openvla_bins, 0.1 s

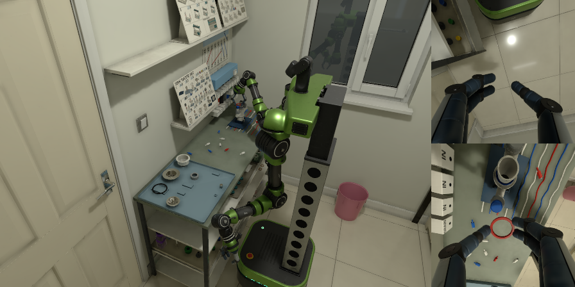R 182 -310 2215, 3 84 55, 99 3 -11, 35, tips 0 -29 145, 12 23 146, -12 23 146. L 73 592 1458, 0 83 55, 68 40 -61, 26, tips 0 22 146, 12 -21 146, -12 -21 146. Base. Camera 1980, 0 -83 -56

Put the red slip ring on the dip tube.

133 117 141 129 133 130 40 128 128 128 128 128 128 128 128 128 128 128 128 128 128 128 53 128 128 128 128 128 128 128 128 128 128 128 128
